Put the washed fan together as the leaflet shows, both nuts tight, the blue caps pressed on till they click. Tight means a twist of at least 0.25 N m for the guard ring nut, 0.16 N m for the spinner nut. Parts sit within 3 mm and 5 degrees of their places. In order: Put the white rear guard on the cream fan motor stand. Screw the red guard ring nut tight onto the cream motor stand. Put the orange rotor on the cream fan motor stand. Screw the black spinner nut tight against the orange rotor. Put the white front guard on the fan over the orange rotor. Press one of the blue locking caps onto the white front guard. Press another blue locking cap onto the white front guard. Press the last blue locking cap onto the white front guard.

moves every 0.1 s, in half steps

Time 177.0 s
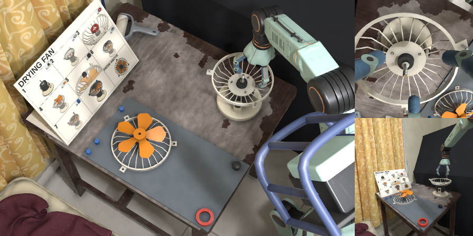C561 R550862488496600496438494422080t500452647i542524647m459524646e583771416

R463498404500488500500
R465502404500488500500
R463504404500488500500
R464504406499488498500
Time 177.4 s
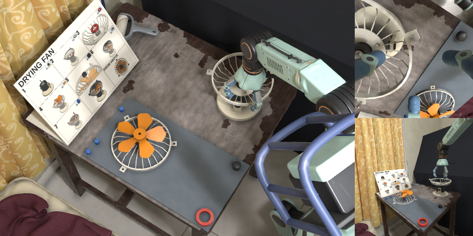C561 R542863466496600497445496417080t500452647i542524647m459524646e586766402

R463506404499486498500
R465510404500486500500
R463518404500486500500
R459524406500486500500
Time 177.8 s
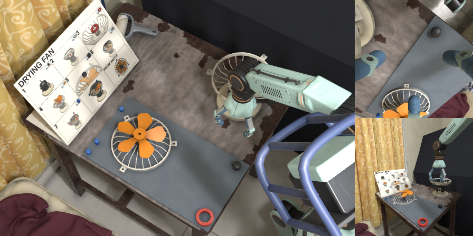C561 R534866445498600498454498411080t500452647i542524647m459524646e590763393

R457526404500486500500
R459526406500488500500
R462526409500488500500
R465526410500488500500
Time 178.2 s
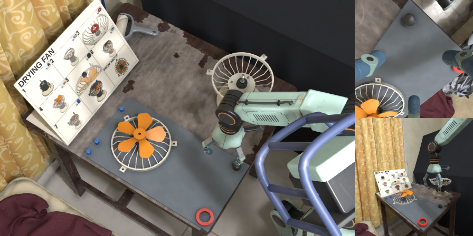C561 R525872424499600500463499407080t500452647i542524647m459524646e592762392

R463526411500488500500
R460526409498488501500
R462528409498490499500
R467530410499490498500
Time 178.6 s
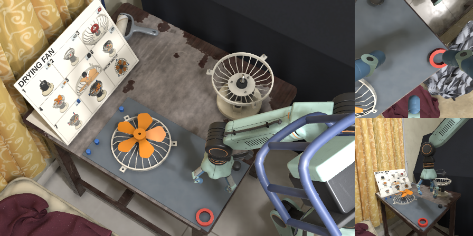C561 R517878404500600500471500404080t500452647i542524647m459524646e587763392

R468538414500490500500
R468546422498494501500
R475562440498496501500
R484574465
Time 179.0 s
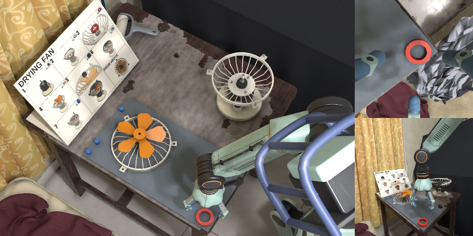C561 R512889389501600501476501403080t500452647i542524647m459524646e576766392

R493568483
R498550494
R502526499
R500508500
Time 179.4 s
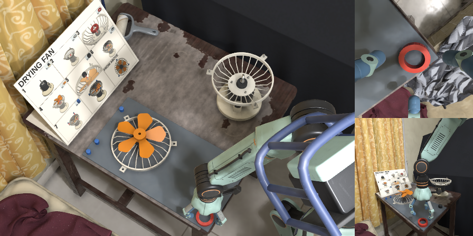C561 R511898387500600500476500403080t500452647i542524647m459524646e568770392

hold
hold
R498524499
R497548497
R497550497
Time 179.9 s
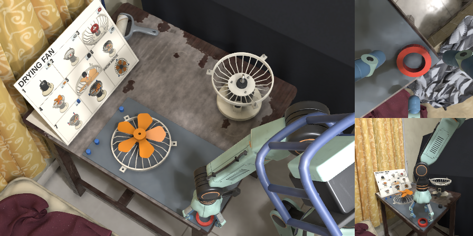C561 R511904387500600500475500403080t500452647i542524647m459524646e563772392

R499538498
R500528500
R498520501
R498512501
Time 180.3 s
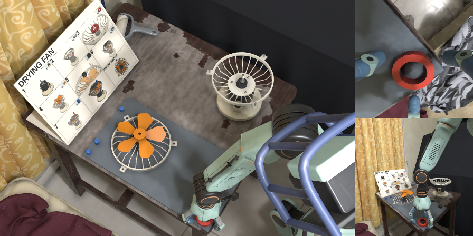C561 R511910387500600500475500403080t500452647i542524647m459524646e558775392

R500506500
hold
hold
Rt500505500i496497500m504497500
